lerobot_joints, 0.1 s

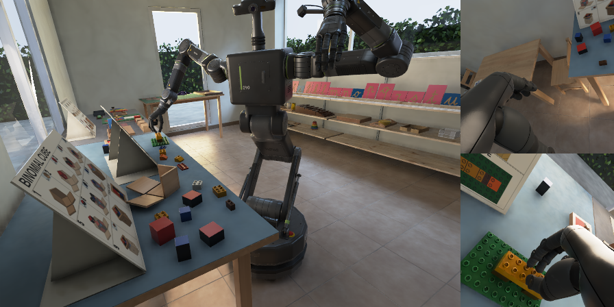R joints 49 128 -104 118 -6 -13 119, 142 -615 810, 1 0 -100, 79 -62 0, 9, tips 15 35 125, 24 59 125, 6 59 125, -10 40 66, -22 39 60. L joints 87 77 -38 123 86 -102 42, 375 341 1128, 0 0 -100, -100 0 0, 96, tips 15 12 123, 21 -106 124, 4 -106 125, -13 -107 122, -28 -104 102. Torso joints 252. Base. Camera 1168 445 1146, -82 -46 -34, -46 88 -6
{"right_j1.pos": 48.9, "right_j2.pos": 127.7, "right_j3.pos": -104.4, "right_j4.pos": 117.5, "right_j5.pos": -5.7, "right_j6.pos": -12.7, "right_j7.pos": 118.6, "right_grip.pos": 9, "right_thumb_x.pos": 14.9, "right_thumb_y.pos": 35.1, "right_thumb_z.pos": 124.5, "right_index_x.pos": 23.7, "right_index_y.pos": 58.6, "right_index_z.pos": 125.5, "right_middle_x.pos": 6.1, "right_middle_y.pos": 58.7, "right_middle_z.pos": 125.3, "right_ring_x.pos": -10.1, "right_ring_y.pos": 39.6, "right_ring_z.pos": 66.1, "right_little_x.pos": -21.6, "right_little_y.pos": 38.7, "right_little_z.pos": 59.5, "left_j1.pos": 86.9, "left_j2.pos": 76.6, "left_j3.pos": -38.3, "left_j4.pos": 123.3, "left_j5.pos": 86.3, "left_j6.pos": -101.7, "left_j7.pos": 41.8, "left_grip.pos": 100, "left_thumb_x.pos": 15.0, "left_thumb_y.pos": 12.0, "left_thumb_z.pos": 123.1, "left_index_x.pos": 21.1, "left_index_y.pos": -105.7, "left_index_z.pos": 124.2, "left_middle_x.pos": 4.0, "left_middle_y.pos": -106.2, "left_middle_z.pos": 125.3, "left_ring_x.pos": -12.5, "left_ring_y.pos": -106.9, "left_ring_z.pos": 121.5, "left_little_x.pos": -28.1, "left_little_y.pos": -104.4, "left_little_z.pos": 102.2, "t1.pos": 252.2, "forward.pos": 0.0, "left.pos": 0.0, "turn_left.pos": 0.0}

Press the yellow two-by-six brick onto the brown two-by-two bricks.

{"right_j1.pos": 49.4, "right_j2.pos": 126.8, "right_j3.pos": -105.3, "right_j4.pos": 117.2, "right_j5.pos": -5.9, "right_j6.pos": -13.3, "right_j7.pos": 118.5, "right_grip.pos": 9, "right_thumb_x.pos": 15.0, "right_thumb_y.pos": 35.0, "right_thumb_z.pos": 124.7, "right_index_x.pos": 23.6, "right_index_y.pos": 58.2, "right_index_z.pos": 125.0, "right_middle_x.pos": 6.0, "right_middle_y.pos": 58.7, "right_middle_z.pos": 125.4, "right_ring_x.pos": -10.1, "right_ring_y.pos": 39.5, "right_ring_z.pos": 66.1, "right_little_x.pos": -21.0, "right_little_y.pos": 38.8, "right_little_z.pos": 58.7, "left_j1.pos": 86.9, "left_j2.pos": 76.6, "left_j3.pos": -38.3, "left_j4.pos": 123.2, "left_j5.pos": 86.3, "left_j6.pos": -101.7, "left_j7.pos": 41.8, "left_grip.pos": 100, "left_thumb_x.pos": 15.0, "left_thumb_y.pos": 12.0, "left_thumb_z.pos": 123.1, "left_index_x.pos": 21.1, "left_index_y.pos": -105.7, "left_index_z.pos": 124.2, "left_middle_x.pos": 4.0, "left_middle_y.pos": -106.2, "left_middle_z.pos": 125.3, "left_ring_x.pos": -12.6, "left_ring_y.pos": -106.9, "left_ring_z.pos": 121.5, "left_little_x.pos": -28.2, "left_little_y.pos": -104.4, "left_little_z.pos": 102.2, "t1.pos": 252.2, "forward.pos": 0.0, "left.pos": 0.1, "turn_left.pos": 0.0}
